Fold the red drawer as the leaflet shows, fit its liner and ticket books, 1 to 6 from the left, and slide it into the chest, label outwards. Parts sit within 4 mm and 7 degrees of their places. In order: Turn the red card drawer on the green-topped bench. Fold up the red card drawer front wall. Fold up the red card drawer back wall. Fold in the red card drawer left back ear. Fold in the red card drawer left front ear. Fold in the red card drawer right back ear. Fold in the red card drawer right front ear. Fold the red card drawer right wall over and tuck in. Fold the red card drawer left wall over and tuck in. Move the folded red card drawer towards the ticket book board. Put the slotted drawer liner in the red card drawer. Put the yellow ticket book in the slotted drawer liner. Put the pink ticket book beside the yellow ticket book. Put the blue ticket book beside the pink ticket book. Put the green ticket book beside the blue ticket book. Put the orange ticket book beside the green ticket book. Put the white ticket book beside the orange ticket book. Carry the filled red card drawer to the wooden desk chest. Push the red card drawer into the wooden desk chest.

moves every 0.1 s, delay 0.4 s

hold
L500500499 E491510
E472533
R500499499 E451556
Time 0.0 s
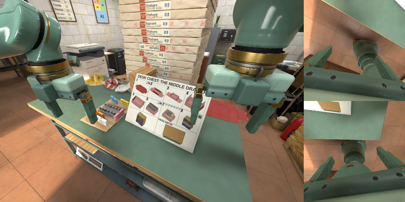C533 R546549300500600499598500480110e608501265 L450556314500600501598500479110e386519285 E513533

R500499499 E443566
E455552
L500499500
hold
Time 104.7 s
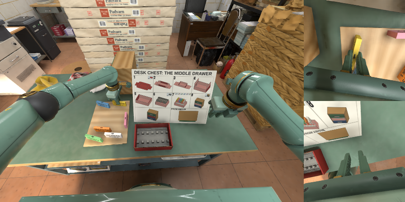C550 R576611322499599517600500503020e623585266 L453639365500600500488500401011e423567301 E498550

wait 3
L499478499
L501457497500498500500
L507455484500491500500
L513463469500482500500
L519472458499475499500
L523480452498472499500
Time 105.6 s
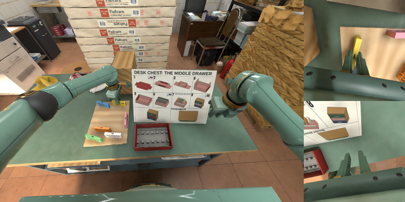C550 R576611322499599517600500503020e623585266 L453632365500600500489500401011e419563301 E498550

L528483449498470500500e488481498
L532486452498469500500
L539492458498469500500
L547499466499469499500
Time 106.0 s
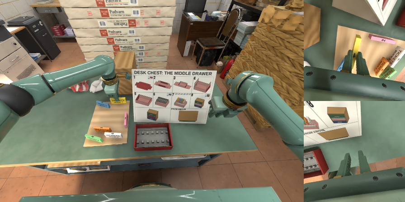C550 R576611322499599517600500503020e623585266 L460618351501600501518501402010e408556298 E498550

L552507477499469499500
L554513486499469500500
L555515487500469500500
L555514484501470499500
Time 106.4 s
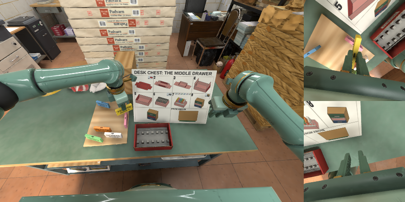C550 R576610322499599517600500503020e623585266 L476613332500600501561501420010e412549302 E498550

L553511478501470499500
L550509473500470499500
L543511472500474499500
L535512474500478499500
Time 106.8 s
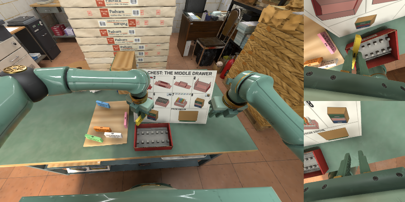C550 R576610322500599517600500503020e623585266 L499619325499600500590501457010e433550308 E498550

L520507484500487499500
L506502494
hold
hold
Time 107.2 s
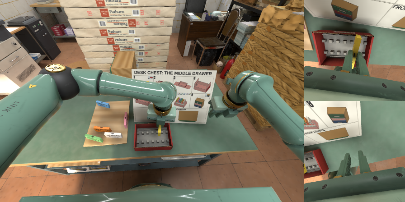C550 R576610322500599517600500503020e623585266 L519624314500600500600500498010e451551309 E498550

L500506500503500500500
L500513500506500501500
L500515500507500501500
L500515500507500500500
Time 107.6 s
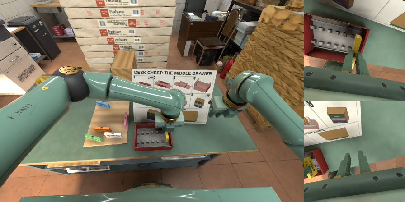C550 R576610322500599517600500503020e623585266 L523626311500600500600500505010e453551309 E498550

L500517499506500500500
L500517498505500500500
L500512496
L500507496500500500500
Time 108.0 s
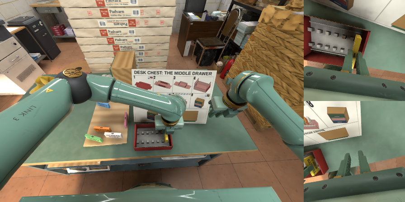C550 R576610322499599517600500503020e623585266 L523631312499600509600500505010e454554308 E498550

L499507499492500500500
L499509503486500499500
L499508503491499499500
L499505502498499500500
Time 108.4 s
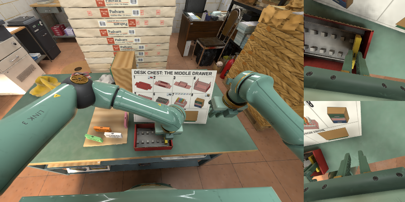C550 R576610322499599517600500503020e623585266 L523637311499599514600500505010e456558307 E498550

L499505501
hold
L500500501500500500500
hold
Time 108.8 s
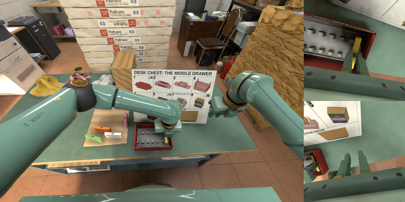C550 R576610322499599517600500503020e623585266 L523639312500600501600500505010e455560307 E498550

hold
hold
hold
hold
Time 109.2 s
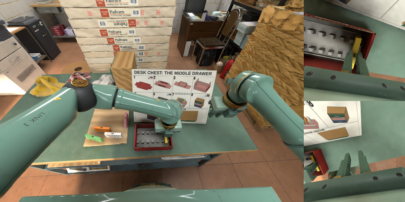C550 R576610322499599517600500503020e623585266 L523639312500600501600500505010e455560307 E498550

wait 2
L500499500500500500514
L500500500500500500504
L500500499
L500493499
L499482500499500500504
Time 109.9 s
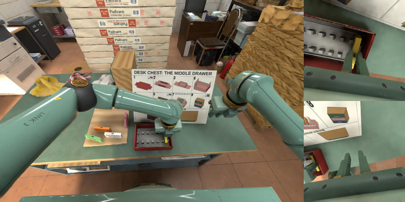C550 R576610322499599517600500503020e623585266 L523639312500600501600500505016e455560307 E498550

L488477505
L471479512500499500505
L458486518
L450494521500498500500
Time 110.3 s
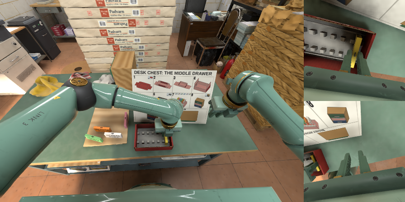C550 R576610322499599517600500503020e623585266 L523635312500600501600500505019e454558308 E498550

L447499522
L447500522499498500500
L447500522
L447500523500499501503
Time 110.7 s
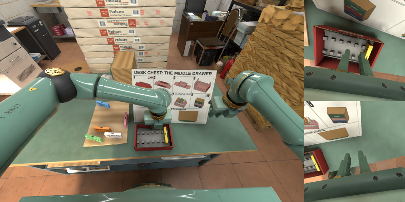C550 R576610322499599517600500503020e623585266 L506629319500600501600500507024e438552309 E498550

L449501522500498501500
L451503520
L466503513
L486501505
